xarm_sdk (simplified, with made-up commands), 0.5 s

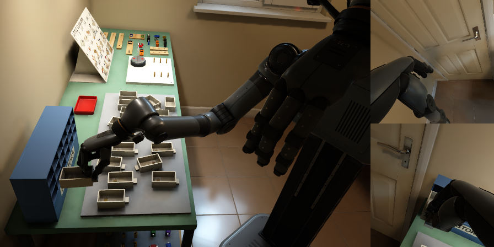R 706 -362 186, 33 18 -93, 80 -57 17, 0, tips 16 40 123, 24 53 125, 6 53 124, -13 42 56. L 604 60 580, 0 0 -100, -100 0 0, 96, tips 17 13 122, 29 -106 123, 6 -107 125, -18 -107 121. Camera 923 182 812, -57 -55 -61, -75 65 11
right.set_servo_cartesian([705.7, -362.1, 186.3, 169.6, -19.5, 58.0])
right.set_gripper_position(0)
right.move_thumb(16.4, 40.4, 122.5)
right.move_index(24.0, 53.4, 124.7)
right.move_middle(5.6, 53.3, 123.5)
right.move_ring(-13.5, 41.8, 56.4)
left.set_servo_cartesian([603.9, 60.4, 580.5, 180.0, 0.0, -90.0])
left.set_gripper_position(850)
left.move_thumb(16.9, 12.7, 122.0)
left.move_index(29.1, -106.0, 123.5)
left.move_middle(5.6, -106.9, 124.6)
left.move_ring(-18.0, -107.0, 121.0)

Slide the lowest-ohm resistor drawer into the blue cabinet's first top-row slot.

right.set_servo_cartesian([715.0, -367.8, 186.5, 168.8, -19.7, 58.3])
right.move_thumb(21.7, 72.5, 104.8)
right.move_index(22.0, 33.4, 114.9)
right.move_middle(5.6, 38.3, 115.1)
right.move_ring(-13.3, 41.9, 56.3)
left.set_servo_cartesian([603.1, 59.5, 580.9, 179.9, 0.0, -90.0])
